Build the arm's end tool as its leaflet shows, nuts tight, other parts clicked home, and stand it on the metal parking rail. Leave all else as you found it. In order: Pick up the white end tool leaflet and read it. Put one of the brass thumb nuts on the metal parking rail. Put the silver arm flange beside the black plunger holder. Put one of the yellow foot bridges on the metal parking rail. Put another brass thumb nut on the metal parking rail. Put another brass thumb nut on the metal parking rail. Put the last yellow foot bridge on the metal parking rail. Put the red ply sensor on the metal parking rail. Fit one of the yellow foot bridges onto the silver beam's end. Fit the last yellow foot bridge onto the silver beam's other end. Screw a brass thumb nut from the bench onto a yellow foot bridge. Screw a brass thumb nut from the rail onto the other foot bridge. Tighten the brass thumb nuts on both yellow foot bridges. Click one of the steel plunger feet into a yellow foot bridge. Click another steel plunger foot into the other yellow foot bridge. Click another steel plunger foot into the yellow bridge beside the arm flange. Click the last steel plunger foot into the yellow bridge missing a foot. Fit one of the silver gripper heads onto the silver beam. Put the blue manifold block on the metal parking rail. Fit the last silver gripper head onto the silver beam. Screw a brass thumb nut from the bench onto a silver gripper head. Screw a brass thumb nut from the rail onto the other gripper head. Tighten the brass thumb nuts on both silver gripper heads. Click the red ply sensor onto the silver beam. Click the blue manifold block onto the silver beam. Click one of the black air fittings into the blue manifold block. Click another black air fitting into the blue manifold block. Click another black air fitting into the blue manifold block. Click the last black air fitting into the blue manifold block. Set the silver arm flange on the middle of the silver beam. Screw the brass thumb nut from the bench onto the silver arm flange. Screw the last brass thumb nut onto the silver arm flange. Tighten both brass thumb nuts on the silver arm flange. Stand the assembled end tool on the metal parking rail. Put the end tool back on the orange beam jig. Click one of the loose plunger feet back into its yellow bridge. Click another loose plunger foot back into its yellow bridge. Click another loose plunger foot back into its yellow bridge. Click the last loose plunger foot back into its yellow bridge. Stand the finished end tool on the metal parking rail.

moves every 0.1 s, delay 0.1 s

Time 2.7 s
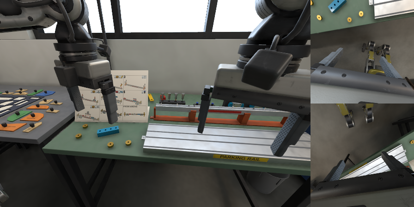C527 R539542298500600500411500546110e597511263 L464541319500600500589500454110e398499292 E527527

hold
R500498500 L500498500
R500492500e500492500 L500492500e500492500
R500485500e500484500 L500485500e500484500
R500478500e500479500 L500478500e500479500
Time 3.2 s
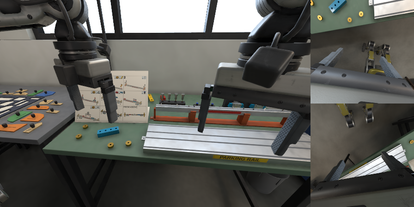C527 R539541298500600500411500546110e597512263 L464541319500600500589500454110e398500291 E527527

R500474500e499477500 L500474500e501477499
R500475500e499477500 L500476500e501477499
R500478500e500478500 L500478500e500478500
R500478500e500478500 L500478500e500478500
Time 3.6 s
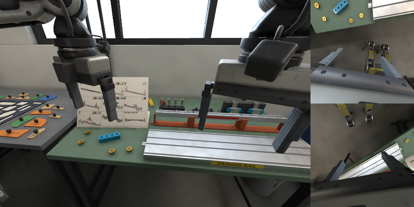C527 R539540298500600500411500546110e596511263 L464540319500600500589500454110e399499291 E527527

R500479500e500479500 L500478500e500479500
R500481500e500480500 L500481500e500480500
R500480500e500480500 L500480500e500480500
R500480500e500480500 L500480500e500480500
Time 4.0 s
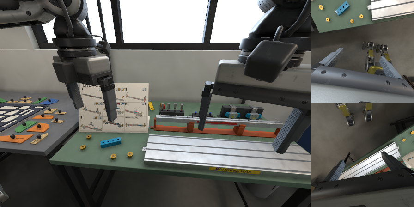C527 R539540298500600500411500546110e596510263 L464540319500600500589500454110e398498291 E527527

R500481500e500480500 L500481500e500480500
R500486500e501482500 L500486500e499482501
R500492500e502489500 L500492500e499489502
hold
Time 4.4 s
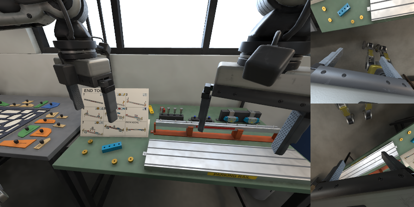C527 R539541298500600500411500546110e597510263 L464540319500600500589500454110e398498291 E527527

hold
hold
R500499500
hold
B500500503
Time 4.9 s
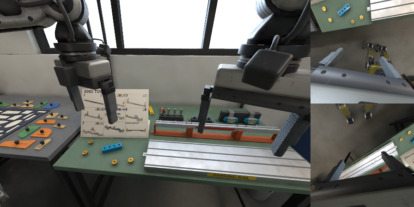C527 R539542298500600500411500546110e597511263 L464541319500600500589500454110e398499292 E527527

B500500509
B500500516
B499500525
B499500533
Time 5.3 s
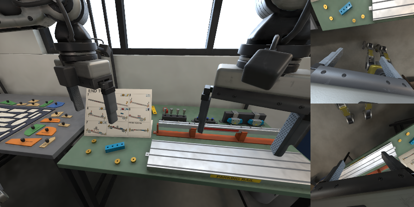C527 R539542298500600500411500546110e597511262 L464541319500600500589500454110e399499292 E527527

L499500500 B499500540
R499500500 L499500500 B499500547
B498500554
B498500560
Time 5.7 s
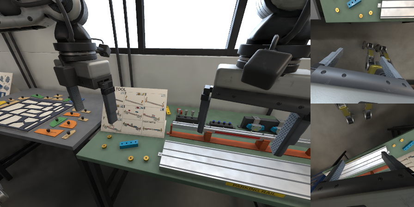C527 R539542298500600500411500546110e598511261 L464541319500600500589500454110e399499294 E527527

B498500565
B499500570
R500500501 L500500500 B499500574
B498500578
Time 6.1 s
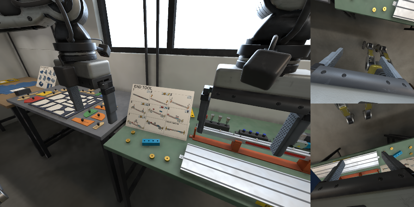C527 R538542298500600500411500546110e598511260 L464541319500600500589500454110e400499294 E527527

B498500581
L499500499 B498499583
B498499584
B497500584
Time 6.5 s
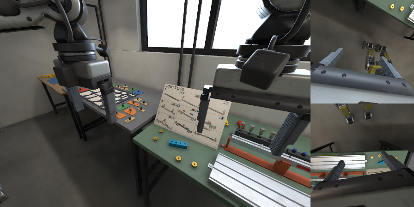C527 R538542298500600500411500546110e598511260 L463541319500600500589500454110e400499295 E527527

B498500583
B498500582
B498500581
B498500578
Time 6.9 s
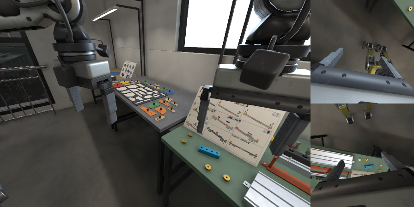C527 R538542298500600500411500546110e598511260 L463541319500600500589500454110e400499295 E527527

B498500575
B498500570
B498500565
B499500560
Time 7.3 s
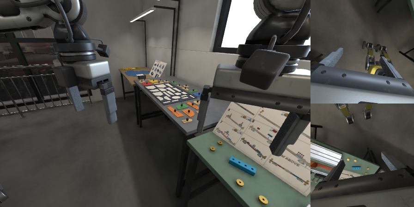C527 R538542298500600500411500546110e598511261 L463541319500600500589500454110e399499294 E527527

B499500554
B499500548
L501500500 B499500540
B499500533
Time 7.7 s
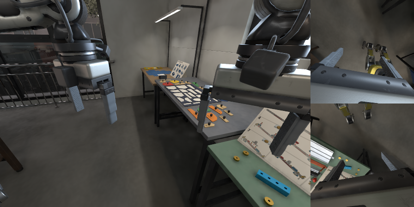C527 R538542298500600500411500546110e597511261 L463541319500600500589500454110e399499293 E527527

R501500499 B499500525
B500500517
L501500500 B500500509
B502500502
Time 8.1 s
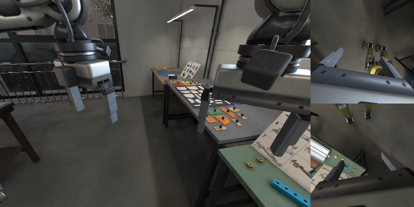C527 R539542298500600500411500546110e597511262 L464541319500600500589500454110e398499292 E527527

B509500495
B520500489
B531499484
B540499479
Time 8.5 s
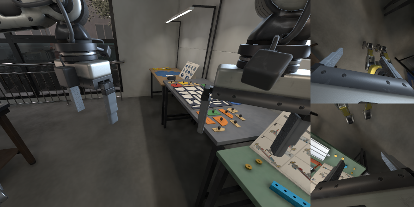C527 R539542298500600500411500546110e596511262 L464541319500600500589500454110e397499290 E527527

R502500501 L501500502 B549499474
L501500501 B556499470
B561498467
B565498465
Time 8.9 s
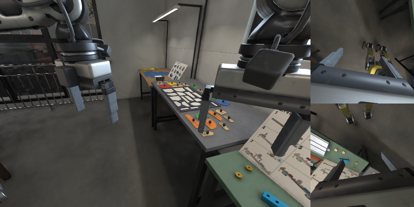C527 R539542298500600500411500546110e595511261 L464541319500600500589500454110e396499288 E527527

B568497463
B568497463
B567498463
B565498465
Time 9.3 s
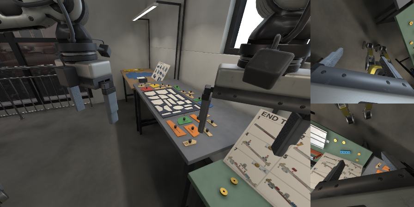C527 R539542298500600500411500546110e595511261 L464541319500600500589500454110e396499287 E527527

B561498467
B554498471
R500500499 B547499474
B539499479
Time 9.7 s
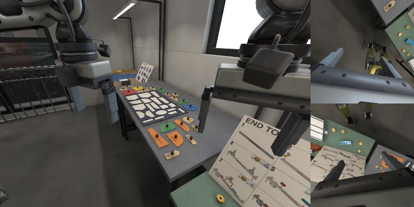C527 R539542298500600500411500546110e595511261 L464541319500600500589500454110e396499288 E527527

B529500484
L499499499 B519500490
B509500495
hold
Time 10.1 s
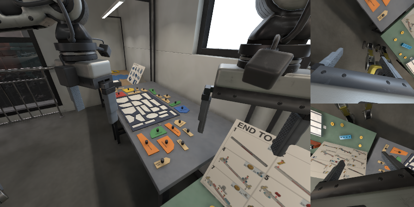C527 R539542298500600500411500546110e596511262 L464541319500600500589500454110e398499291 E527527

hold
hold
hold
hold
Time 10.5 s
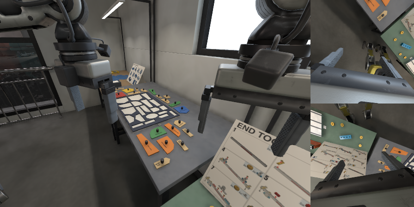C527 R539542298500600500411500546110e597511263 L464541319500600500589500454110e398499292 E527527

hold
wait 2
L499500501500498500500
L498500501500496499500
L496499501500494498500
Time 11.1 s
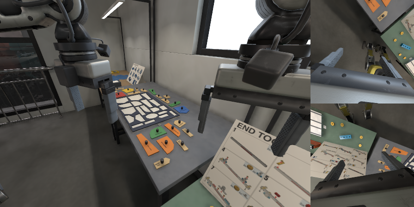C527 R539542298500600500411500546110e597511263 L464541319500600500590500456110e398499292 E527527

L495499502500492498500e495504496
L494499502499490498500e495503494
L494499503499489497500e494505494
L493499503499487496500e492508494
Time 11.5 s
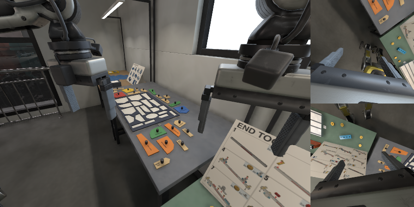C527 R539542298500600500411500546110e597511263 L461541320503600499595497468110e396501290 E527527

L492500503499484496500e491510494
L491500503498483495500e490512494
L491501504497482495500e490513494
L491501504496481494500e491514495
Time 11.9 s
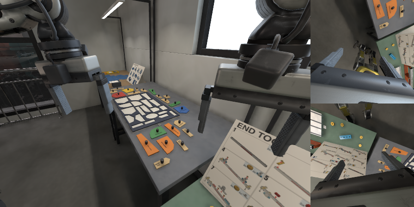C527 R539542298500600500411500546110e597511263 L458541321511599499599489491110e392505288 E527527

L491502504496480494500e491516495
L492503503495479494500
L494504503494479494500
L495504504493478493500
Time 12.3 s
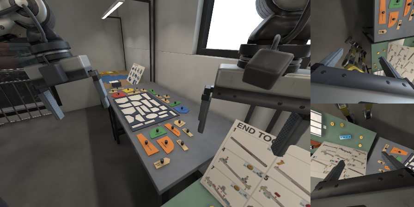C527 R539542298500600500411500546110e597511263 L454542323521598497596480522110e388512286 E527527

L496505504491478493500e494521501
L498506504490479494500e496522505
L501506504490480495500e497522507
L503506504489480495500e498521507
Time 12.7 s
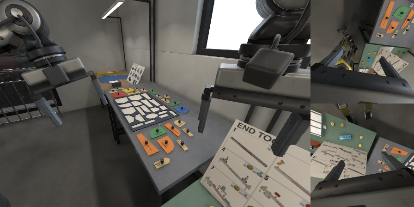C527 R539542298500600500411500546110e597511263 L453544324532594492581477554110e386521286 E527527

L505506504488480496500e500521510
L508506504488481497500e502519512
L510505504488482498500e504517515
L512504503487482499500e505514515
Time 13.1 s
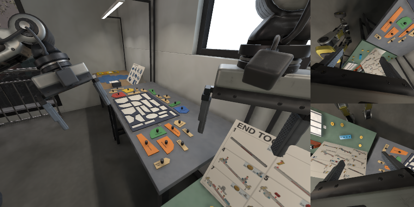C527 R539542298500600500411500546110e597511263 L456547326541590487560484578110e386530290 E527527

L513503503487483500500e507510517
L514502504487484502500e509509518
L515501504488484504500e511507519
Re501499499 L516500503489484505500e511502518
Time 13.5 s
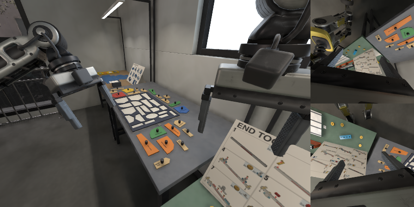C527 R539542298500600500411500546110e597511263 L461548328544588480539501592110e389535297 E527527

Re501499499 L515499502490485506500e511497517
Re500499499 L515497502491484508500e512494517
L514497503491484509500e513491515
L512496503493484510500e513489514
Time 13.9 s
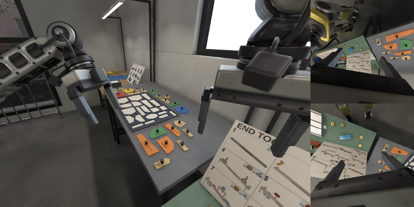C527 R539542298500600500411500546110e597511262 L468547329540589477516518597110e394535305 E527527

L511495503494483511500e512486512
L509495503495483511500e512482510
L507494503497483511500e510481507
L505494503498482511500e509481505
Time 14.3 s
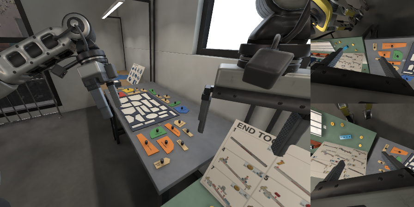C527 R539542298500600500411500546110e597510262 L472545330531593478488527595110e399528310 E527527

L503493504499481511500e509479503
L501492504500481511500e509479502
L500492504501482511500e507480500
L498492504501482510500e506480498
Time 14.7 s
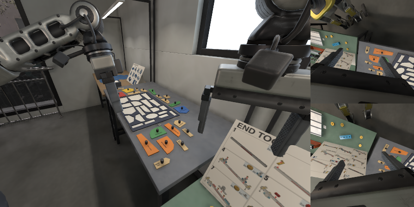C527 R539542298500600500411500546110e597510262 L473542332520597484458523587110e403520312 E527527

L497491505502482509500e505481496
L496491505503482508500e504482495
L495492504503483507500e503483494
L494492504503484506500e502484493
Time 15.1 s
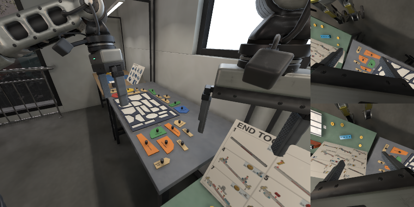C527 R539542298500600500411500546110e597510262 L472538334512599490436515575110e405511310 E527527

L493492504503485506500e502485493
L493493503503487505500e502487493
L494493503502488504500e502489494
L495494502502490503500e501491495
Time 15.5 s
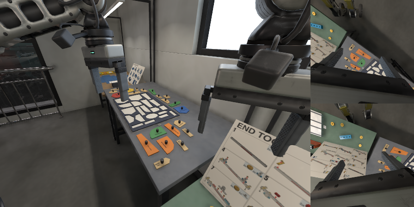C527 R539542298500600500411500546110e597510262 L469535335504600497418505558110e406505307 E527527

L496495502502491503500e501492495
L496496502502493502500e501494496
L497497501501495502500e500496497
hold
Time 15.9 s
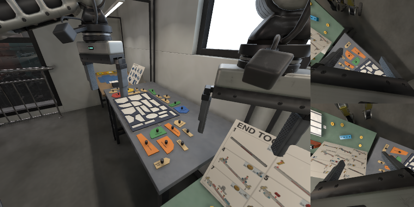C527 R539542298500600500411500546110e597510262 L467533336501600499412501547110e406502305 E527527

hold
R508500500498506499460e503496495
R519500500496513499460e507490488
R534500501492523499460e512481477 L500500500
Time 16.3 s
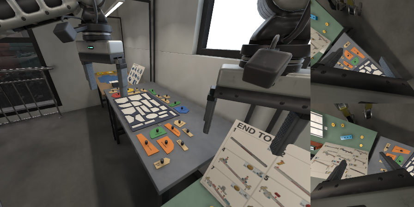C527 R541542298501600498414502551083e598510262 L467533336500600500411500546110e407501305 E527527

R545500501489531500474e512475471
R552499501487537501500e513482472
R554499501487539503500e512490476
R555499502487540505500e513499481
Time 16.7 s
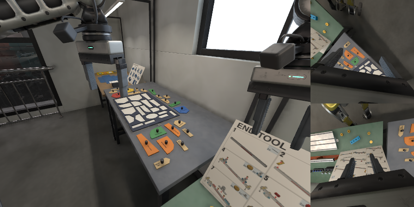C527 R561542299495598482447513584044e603502251 L467533336500600500411500546110e406501305 E527527

R554499503488540506500e514507486
R553499504489539508500e515512490 L500499500
R552500505490539509500e514513491
R551502506491539511500
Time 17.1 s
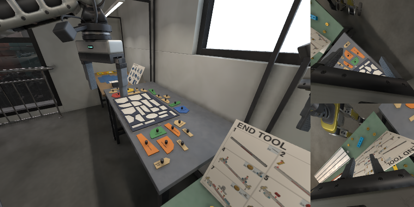C527 R581541300474593475493524597044e609504244 L467533336500600500411500546110e406501305 E527527

R548506507493539512500
R543517507495539513500
R536528508498539513500
R530537508500538512500
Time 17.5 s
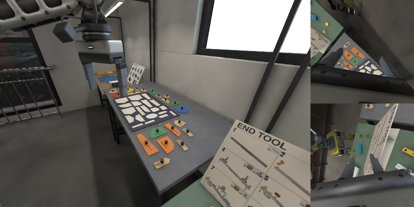C527 R603546303443582492546540579044e615512240 L467533336500600500411500546110e406501305 E527527

R525539508501535512500
R519531506501527509500
R513520504502518505500
R506509503502509502500
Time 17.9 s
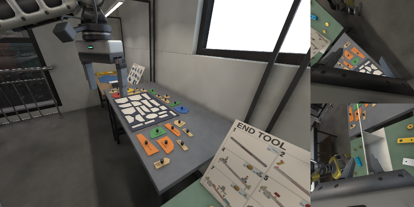C527 R613560306434572521570549552044e623523228 L467533336500600500411500546110e406501305 E527527

R501503501
hold
hold
R499502501
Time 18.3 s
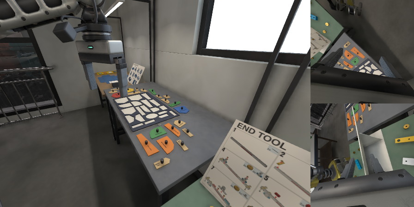C527 R614562307435571525572549549044e624524225 L467533336500600500411500546110e406501305 E527527

R496505503
R492509505
R489512506
R487515506
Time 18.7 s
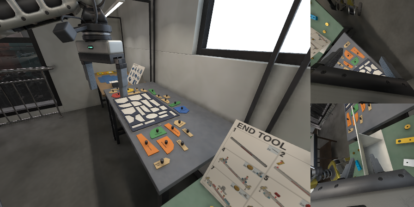C527 R612565308435571525572549549044e624525226 L467533336500600500411500546110e406501305 E527527

R487515506
R488513505
R490510503
R494507502
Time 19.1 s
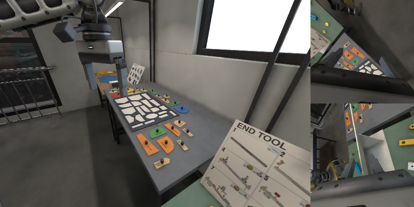C527 R606570310435571525572549549044e624527227 L467533336500600500411500546110e406501305 E527527

hold
R499501500
R500500500500500500460
R500500500500500500460
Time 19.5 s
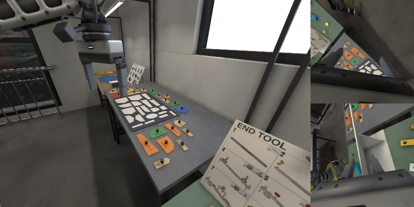C527 R605572311435571525572549549044e624528227 L467533336500600500411500546110e406501305 E527527

R500500500500500500460
R500500500500500500489
hold
hold
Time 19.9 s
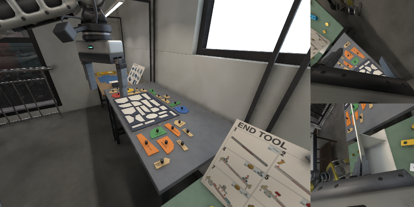C527 R605572311434571525572549549003e624528227 L467533336500600500411500546110e406501305 E527527

hold
R500498500
R500495500
R500486500
R500477500
R500469500e497485501
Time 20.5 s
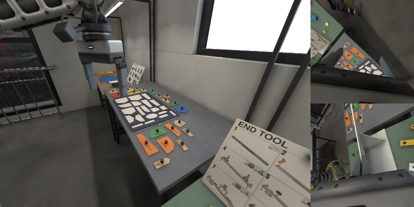C527 R605570311435572525572548549003e624527227 L467533336500600500411500546110e406501305 E527527

R500464500
R500460500
R500460500500500501500
R499462500
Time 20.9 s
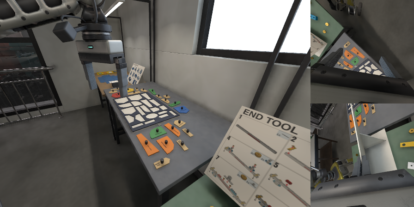C527 R605555311435572525572548549003e623520227 L467533336500600500411500546110e406501305 E527527

R499466500
R500473500
R500482500
R500491500
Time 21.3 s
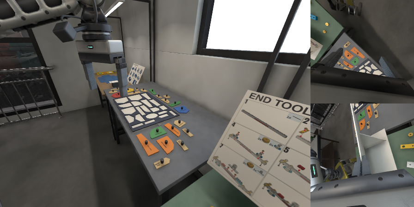C527 R605541311435572525572549549003e621516229 L467533336500600500411500546110e406501305 E527527

hold
hold
hold
B500500499
B500500495
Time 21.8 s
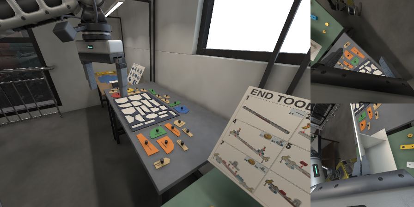C527 R605539311435571525572549549003e620515230 L467533336500600500411500546110e406501305 E527527

B500500489
B500500482
B500500476
L501500500 B500500470
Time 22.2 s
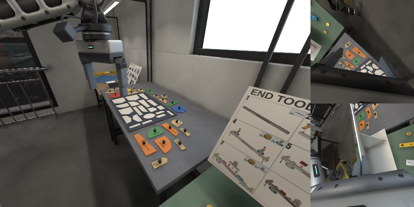C527 R605539311435571525572549549003e620515229 L467533336500600500411500546110e406501305 E527527

B500500464
B500500458
R501499499 B500500453
B500500448
